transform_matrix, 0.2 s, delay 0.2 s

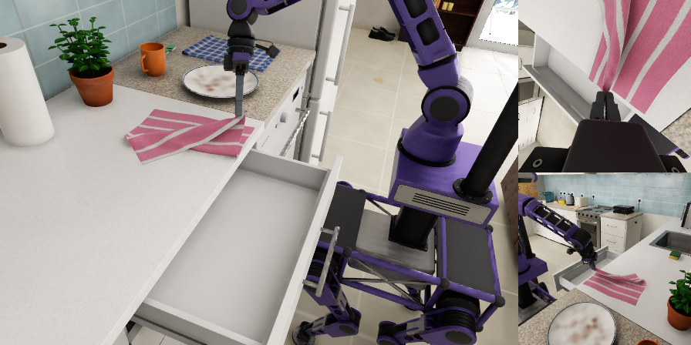R 506 205 994, -18 48 -86, 34 -79 -51, 3. Camera 191 965 1462, 24 -74 -63, -93 -35 6
matrix: 0.921 0.342 -0.184 0.506 0.388 -0.788 0.478 0.205 0.019 -0.512 -0.859 0.994; gripper: 0.003

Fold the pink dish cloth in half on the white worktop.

matrix: 0.911 0.357 -0.204 0.506 0.411 -0.773 0.483 0.196 0.015 -0.525 -0.851 0.997
